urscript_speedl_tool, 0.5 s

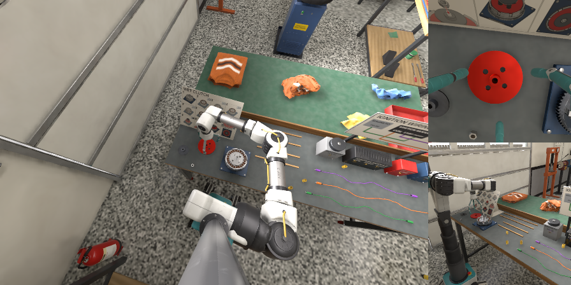R -47 1043 411, 0 100 -1, 73 -1 -68, 123, tips 0 -68 199, 59 34 200, -59 34 199. Base. Camera 1115, 0 93 37, 100 0 0

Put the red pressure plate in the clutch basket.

speedl(in_tool([0.000, -0.008, 0.008, 0.00, 0.00, 0.00]), a=5)
rq_move(76)
set_thumb([0.000, 0.000, 0.000])
set_index([0.000, 0.000, 0.000])
set_middle([0.000, 0.000, 0.000])
set_base([0.000, 0.000, 0.000])
